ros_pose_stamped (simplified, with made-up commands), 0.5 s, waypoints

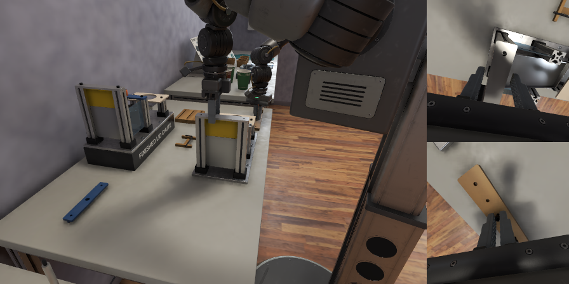R 423 -411 836, 0 0 -100, 100 -4 0, 8. L 379 67 1016, 0 0 -100, 31 -95 0, 46. Base. Camera 14 666 1301, 46 -75 -47, -85 -53 1
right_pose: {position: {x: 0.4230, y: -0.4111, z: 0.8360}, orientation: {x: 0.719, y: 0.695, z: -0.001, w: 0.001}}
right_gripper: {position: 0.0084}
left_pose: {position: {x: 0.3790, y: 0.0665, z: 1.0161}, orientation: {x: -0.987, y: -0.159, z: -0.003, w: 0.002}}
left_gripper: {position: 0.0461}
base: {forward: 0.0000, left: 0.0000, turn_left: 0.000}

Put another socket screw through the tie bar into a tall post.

right_pose: {position: {x: 0.4230, y: -0.4111, z: 0.8520}, orientation: {x: 0.719, y: 0.695, z: 0.001, w: 0.003}}
right_gripper: {position: 0.0000}
left_pose: {position: {x: 0.3790, y: 0.0665, z: 1.0301}, orientation: {x: -0.987, y: -0.162, z: 0.003, w: 0.000}}
left_gripper: {position: 0.0581}
